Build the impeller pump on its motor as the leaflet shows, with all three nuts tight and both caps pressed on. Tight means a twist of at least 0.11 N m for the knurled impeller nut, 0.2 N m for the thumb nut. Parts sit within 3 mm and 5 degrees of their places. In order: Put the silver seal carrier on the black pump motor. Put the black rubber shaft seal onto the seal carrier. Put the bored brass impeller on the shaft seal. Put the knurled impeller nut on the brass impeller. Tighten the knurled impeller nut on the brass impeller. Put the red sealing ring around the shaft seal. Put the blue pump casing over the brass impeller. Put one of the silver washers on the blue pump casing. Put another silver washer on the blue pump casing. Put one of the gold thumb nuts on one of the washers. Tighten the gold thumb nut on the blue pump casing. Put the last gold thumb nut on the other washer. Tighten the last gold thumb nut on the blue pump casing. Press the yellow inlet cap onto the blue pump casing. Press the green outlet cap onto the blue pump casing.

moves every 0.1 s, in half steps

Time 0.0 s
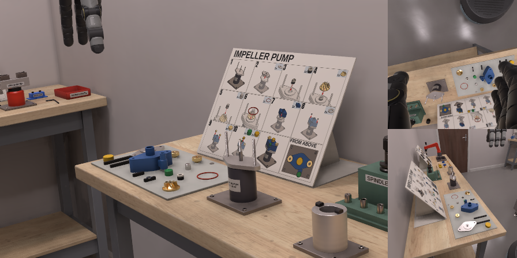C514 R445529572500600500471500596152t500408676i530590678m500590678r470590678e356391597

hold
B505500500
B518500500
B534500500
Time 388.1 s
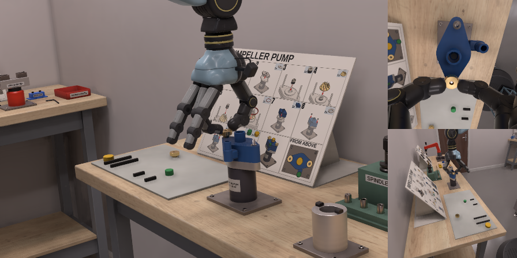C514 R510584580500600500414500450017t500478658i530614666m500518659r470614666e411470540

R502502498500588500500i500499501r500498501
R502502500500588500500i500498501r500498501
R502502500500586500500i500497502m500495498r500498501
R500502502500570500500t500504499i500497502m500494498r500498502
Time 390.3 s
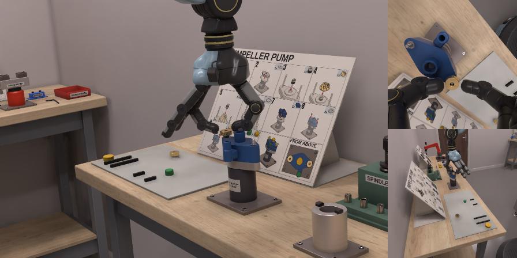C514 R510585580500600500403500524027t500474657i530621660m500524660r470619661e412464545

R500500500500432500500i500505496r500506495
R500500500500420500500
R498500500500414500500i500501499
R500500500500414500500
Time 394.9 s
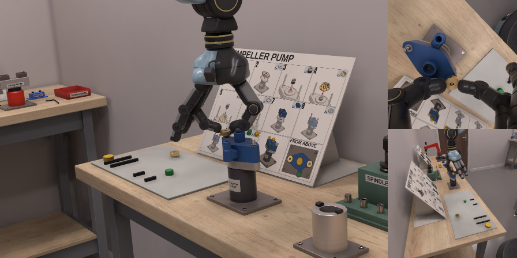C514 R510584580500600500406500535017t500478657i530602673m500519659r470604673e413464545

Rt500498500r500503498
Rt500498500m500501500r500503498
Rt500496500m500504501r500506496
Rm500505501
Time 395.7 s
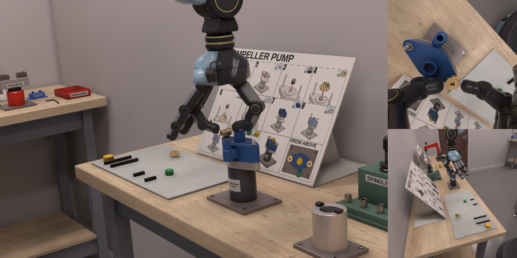C514 R510585580500600500405500531027t500474657i530613667m500524660r470608670e413464545

R498500500500448500500i500512490r500518486
R498500500500430500500i500508493
R500500500500418500500i500505496
R500498500500414500500i500505496r500509492
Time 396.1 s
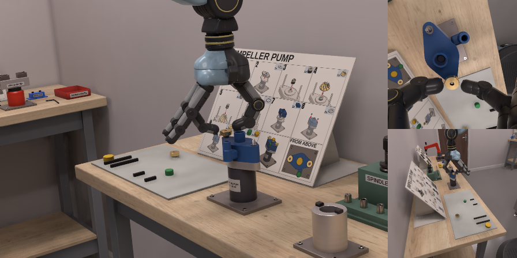C514 R510585581500600500402500478027t500473657i530620661m500524660r470619662e412468542

R500500500500412500500e492528483
R500500498500414500500i500504496r500505496
R500500498500416500500r500504496
R500500500500416500500r500502498
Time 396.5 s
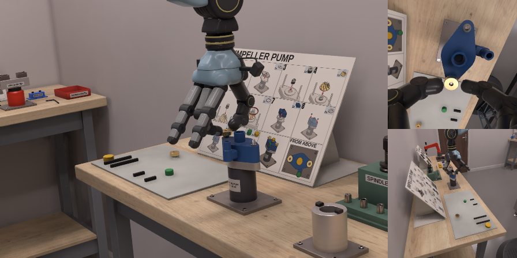C514 R510585580500600500434500425027t500473657i530624657m500524660r470624658e410473539

R500500502500416498500
R498502500500418500500
R498500500500430500500e495522490
R500500500500448500500
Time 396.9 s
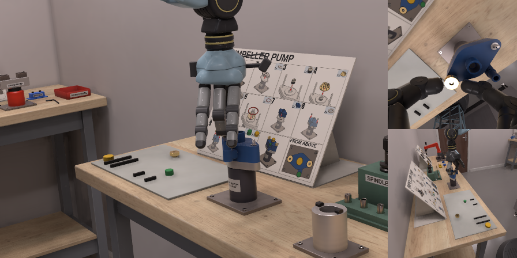C514 R510585580500600500484500401027t500473657i530625657m500524660r470625657e410477537

R500500500500470500500
R500500500500488500500
hold
hold
hold
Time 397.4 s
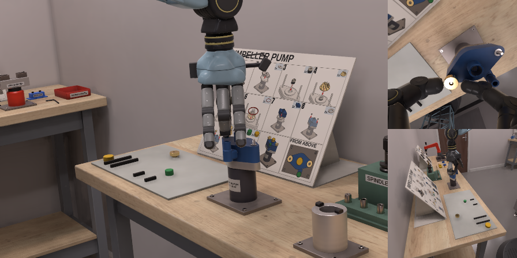C514 R510585580500600500493500400027t500473657i530625657m500524660r470625657e409478537

Rt500504500m500496500
Rt500505500
Rm500496500
Rt500499500m500496500
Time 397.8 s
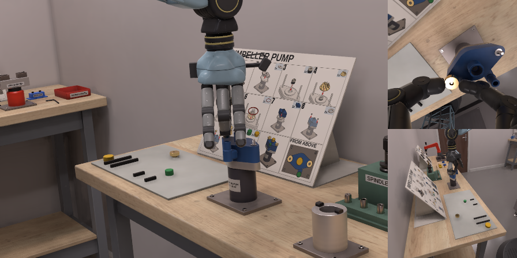C514 R510585580500600500493500400020t500476658i530625657m500519660r470625657e409478537

R500500500m500496500
Rt500500499m500499500
Rt500503499i500497503m500497498r500497503
Rt500504499i500495505m500496498r500495504
R500500500500510500500i500494505
R500500500500526500500i500497503r500497502
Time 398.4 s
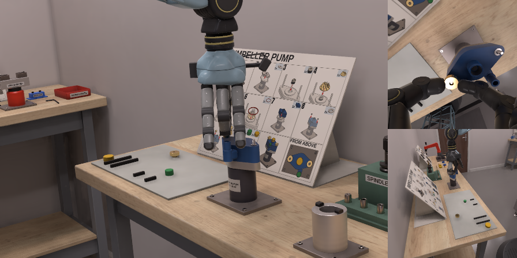C514 R510585580500600500490500400019t500477657i530621661m500519659r470620661e409478537

R500502500500544500500r500497502
R500502500500556500500i500498501
R500502500500562500500i500499500m500496499r500498502
R500502500500562500500i500499501
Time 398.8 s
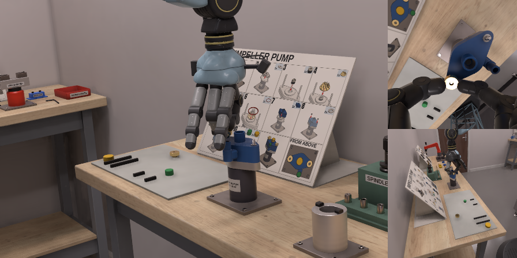C514 R510585580500600500455500411018t500477657i530617663m500518659r470617663e410475538

R500502500500564500500i500499501
R500504500500564500500e503492506
R500504502500552500500t500503499i500499500
R500504502500536500500i500499500
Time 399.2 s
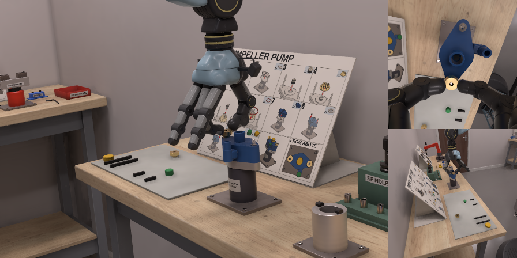C514 R510585580500600500421500438017t500477657i530616664m500518659r470617664e410472540

R500504502500520500500
hold
R498504502500502500500
hold
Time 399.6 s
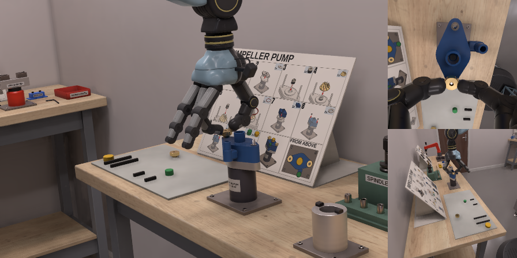C514 R510584580500600500416500446017t500477657i530616664m500518659r470617664e410472540

Ri500501500
Rt500501500m500498500
Rt500499500i500499500m500500501
Rm500501500
Rt500499500
Rt500498500m500502500
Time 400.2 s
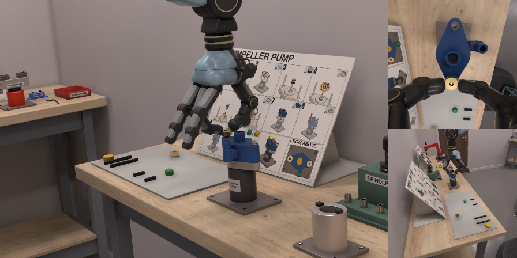C514 R510585580500600500416500446019t500477657i530615664m500519659r470617664e410472540

Rt500497500m500503500
Rt500493500i500502499m500508500r500501499
Ri500505497m500508501r500504496
Rt500496501i500507495r500506495
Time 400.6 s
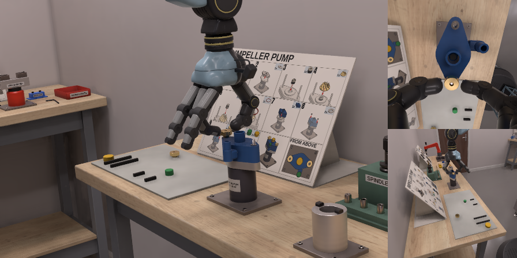C514 R510585580500600500416500446031t500471657i530618662m500525659r470618663e410472540

Rt500499501i500506496m500502501r500506495
Ri500504497r500504497
Ri500502498r500502498
R500500500500494500500r500501499
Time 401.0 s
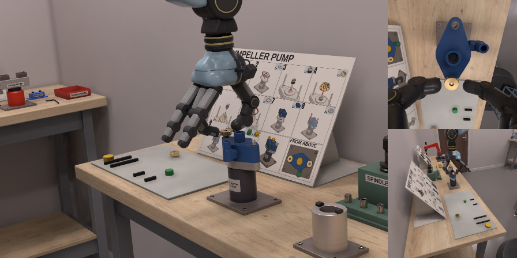C514 R510585580500600500416500446034t500470658i530624658m500527660r470624658e410472540

R500500500500486500500
R500502500500476500500
R500502500500468500500
R500502500500464500500
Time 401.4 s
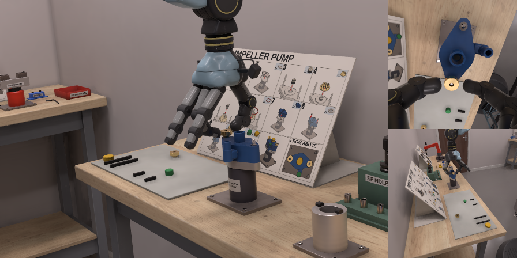C514 R510585580500600500426500433034t500470658i530624657m500527660r470624657e410473539

R500502500500464500500
R500502500500464500500
R500502500500464500500
R498502500500466500500
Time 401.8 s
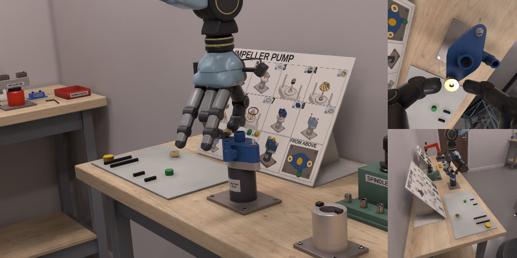C514 R510586580500600500447500415034t500470658i530624657m500527660r470624657e410475539

R498502500500466500500
R500502500500464500500
R500502500500464500500
R500502500500466500500e497516494
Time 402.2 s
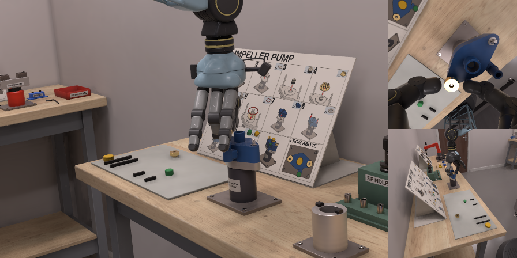C514 R510586580500600500471500404034t500470658i530624657m500527660r470624657e410477538

R498502500500466500500
R500504500500472500500
R500502502500480500500
R500500502500488500500
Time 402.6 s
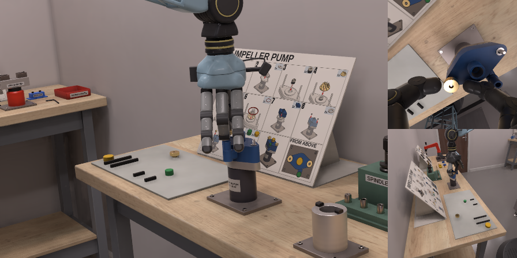C514 R510587580500600500491500400034t500470658i530624657m500527660r470624657e409479537

hold
R500500500
hold
Rt500501500m500499500
Rt500504500m500496500
Rt500505500m500495500
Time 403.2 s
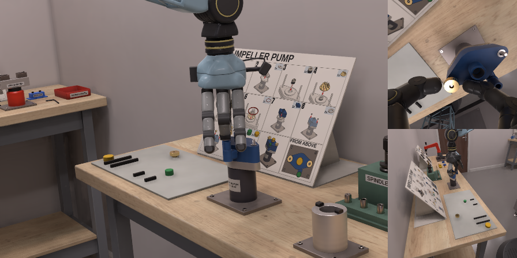C514 R510587580500600500493500400032t500471658i530624657m500526660r470624657e409479537

Rm500495500
Rt500503500m500495500
Rt500503500m500495500
Rt500498500m500495500
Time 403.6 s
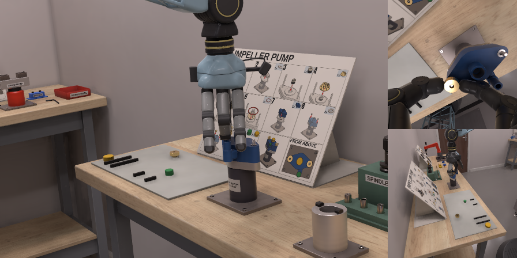C514 R510587580500600500493500400022t500475658i530624657m500520661r470624657e410479537

Rt500502498i500499501m500494497r500499501
Rt500508495i500495504m500486492r500494505
Rt500514492i500493506m500478486r500493506
Rt500514493i500492506r500492506
Rt500515493i500492506m500477487r500492506
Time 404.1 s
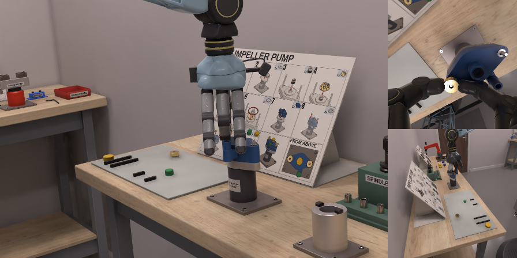C514 R510587580500600500493500400018t500476657i530618662m500518659r470617663e409479537

Ri500492506r500492506
Ri500492505r500492505
Ri500492505r500492505
Ri500492505r500492505
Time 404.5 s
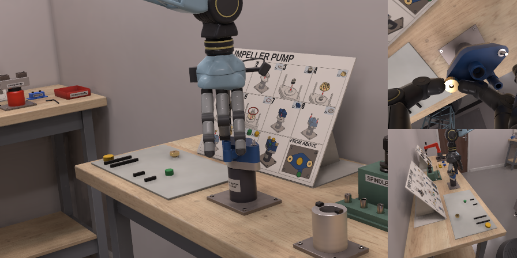C514 R510587580500600500493500400018t500477657i530608669m500518659r470607670e409479537

Ri500492505r500492505
R502498500500508500500i500492504r500492504
R502496500500520500500i500492504r500494503
R502496500500534500500
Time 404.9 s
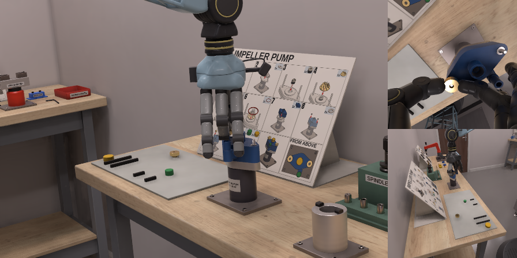C514 R510587580500600500487500401018t500477657i530598674m500518659r470598675e409479537

R502498500500544500500i500496502r500496502
R500498500500550500500
R500498500500552500500
R500498500500544500500
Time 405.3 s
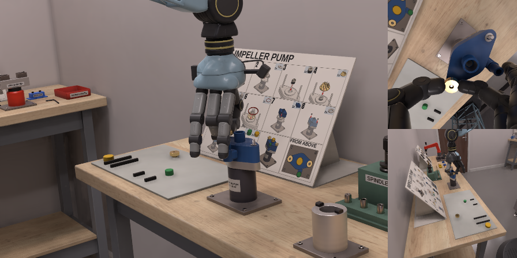C514 R510587580500600500454500411017t500477657i530595676m500518659r470595676e410476538

R500498500500532500500e502498500
R500498500500518500500
R500498500500508500500
hold
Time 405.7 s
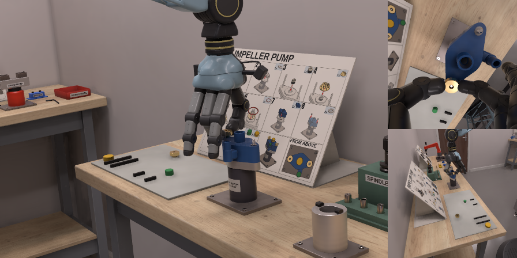C514 R510587580500600500441500419017t500477657i530595676m500518659r470595677e410476538

hold
hold
hold
hold
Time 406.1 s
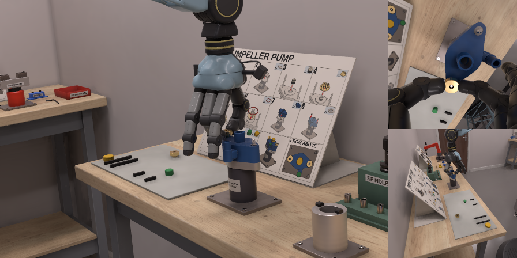C514 R510587580500600500441500419017t500477657i530595676m500518659r470595677e410476538

R500496500
hold
hold
R500496500500514500500
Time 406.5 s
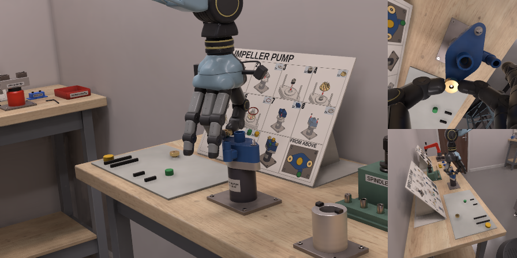C514 R510587580500600500441500419017t500477657i530595676m500518659r470595677e410476538

R500498500500528500500
R500498500500540500500
R500496500500546500500
R500496500500550500500
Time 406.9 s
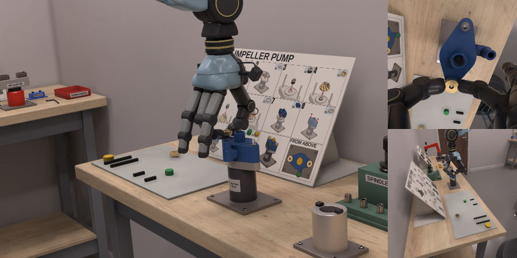C514 R510587580500600500423500436018t500477657i530595676m500518659r470595677e411474539

R500498500500550500500
R500498500500540500500
R498498502500528500500
hold
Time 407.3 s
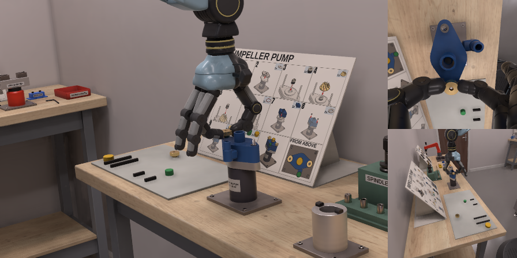C514 R510587579500600500408500461017t500477657i530595676m500517659r470595677e411471541

R499498506502504500500
hold
R499498506500500500500
hold
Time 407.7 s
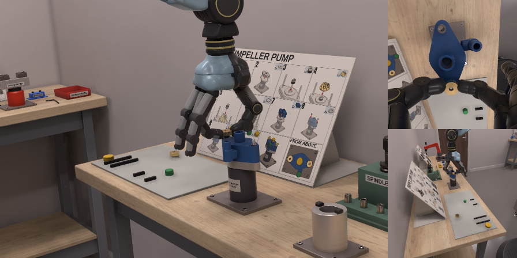C514 R510587579500600500407500463017t500477657i530595676m500517659r470595677e411471541

hold
Rt500510495m500483491
Rt500504498m500494497
Rt500499500m500499500
Rm500500499
Rt500499500m500500499
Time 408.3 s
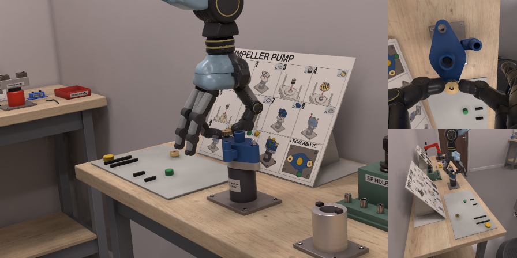C514 R510587580500600500407500463020t500476658i530595676m500520660r470595677e411471541

Rm500500499
Rt500497499m500501499
Rt500493501i500510495m500507500r500510495
Rt500491501i500519489m500508500r500517491
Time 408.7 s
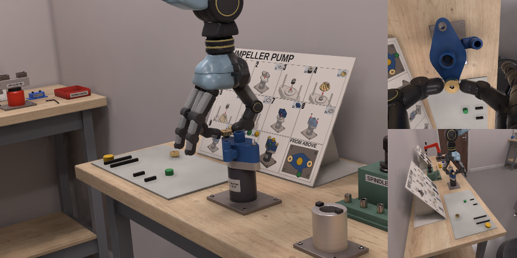C514 R510587580500600500407500463026t500473657i530597675m500523660r470597676e412471541

Rt500496500i500520488r500523486
Rt500500499i500518488m500502500r500518487
Rt500502500i500511492r500510492
Ri500508494r500505496
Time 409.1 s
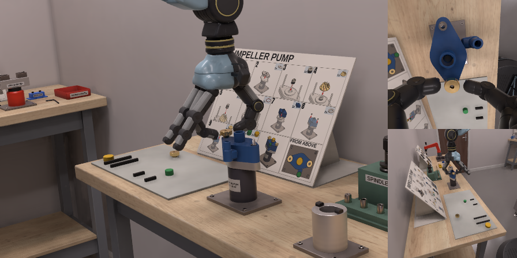C514 R510587580500600500407500463035t500469657i530620661m500528660r470618663e412471541

hold
hold
Ri500501499r500505496
Rr500504496
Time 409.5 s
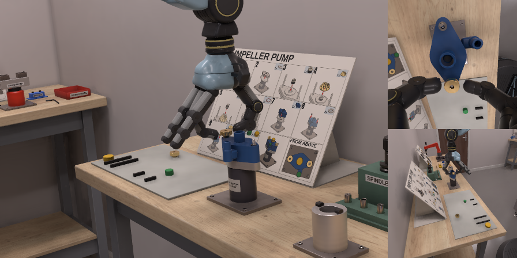C514 R510587580500600500407500463034t500470658i530624658m500528660r470622660e412471541

hold
hold
R498484500
R498466502
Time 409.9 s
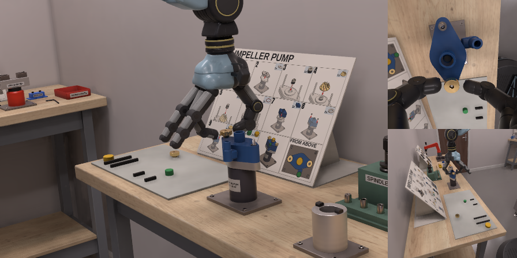C514 R510586580500600500407500463034t500470658i530624657m500528660r470625657e411470541

R495454511500496500500
R492458525500490500500
R484472544500482500500e496486502
R478488558500476500500
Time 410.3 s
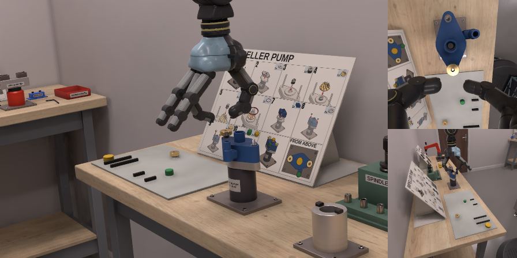C514 R508578585500600500410500456034t500470658i530624657m500528660r470625657e410466541

R474502563500474500500
R476510565500474500500
R478518562500474502500
R478522560500474502500
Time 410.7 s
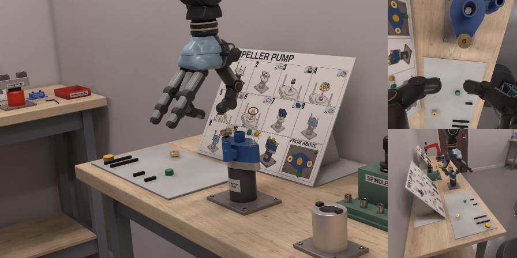C514 R503579599500600500420500440034t500470658i530624657m500528660r470625657e412465543

R476526559502474500500
R476526561502474500500
R476526563500472500500e519518510
R478526562500472500500
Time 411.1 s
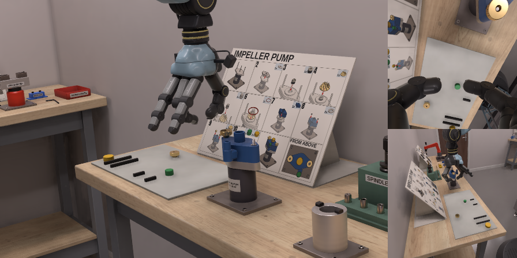C514 R498585611500600500434500425034t500470658i530624657m500528660r470625657e416467546

R476528563500474500500
R474526563500474500500
R476526563500474500500
R478526562500474500500
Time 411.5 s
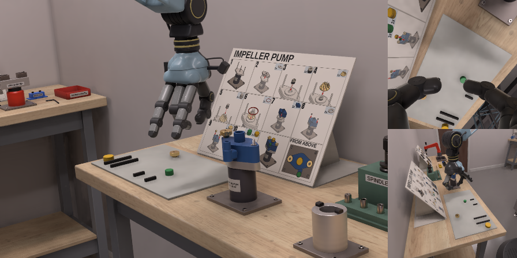C514 R493591624501600500450500414034t500470658i530624657m500528660r470625657e421470550

R478526560502474502500
R476526561502474502500e526524520
R474524561500474500500
R476524563500474500500
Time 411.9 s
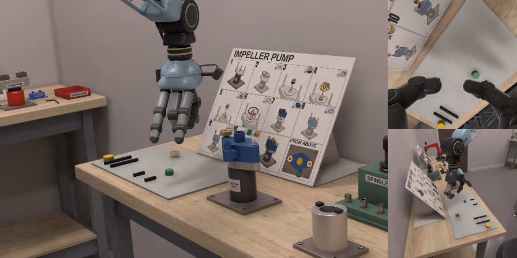C514 R488596637500600500467500406034t500470658i530624657m500528660r470625657e427474555

R476526563500474500500
R476528561500474500500e529524527
R476528559500474500500
R476530559502476500500
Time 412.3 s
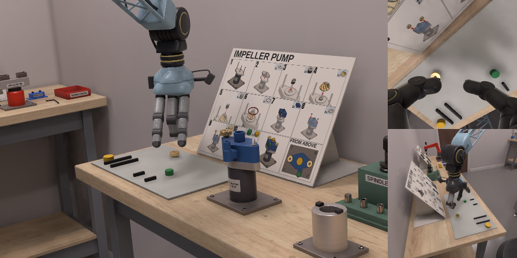C514 R483602650500600500486500401034t500470658i530624657m500528660r470625657e433478561

R479538552502484500500
R482546540500494500500
R490542523
R495530509e509524505
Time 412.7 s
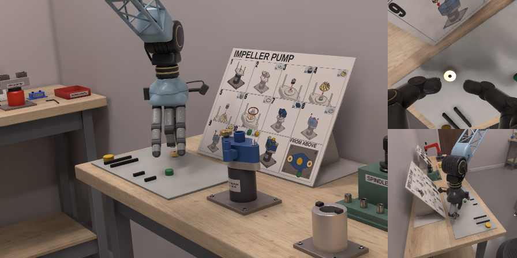C514 R479611659500600500493500400034t500470658i530624657m500528660r470625657e438483567

R498514502
hold
hold
hold
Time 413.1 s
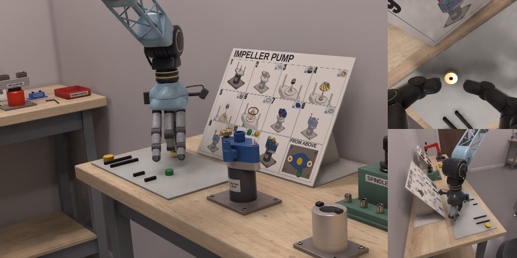C514 R479613659500600500493500400034t500470658i530624657m500528660r470625657e439485567

R500504500
R500508500
R502512502
R502512502
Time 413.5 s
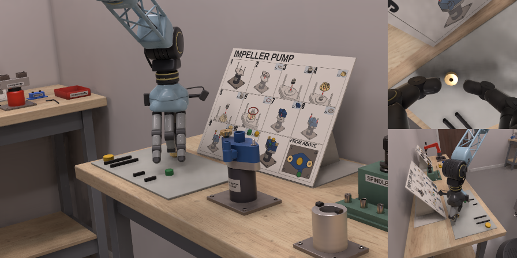C514 R479614659500600500493500400034t500470658i530624657m500528660r470625657e439486568

R500514502
R500514502
R500514500
R500512500
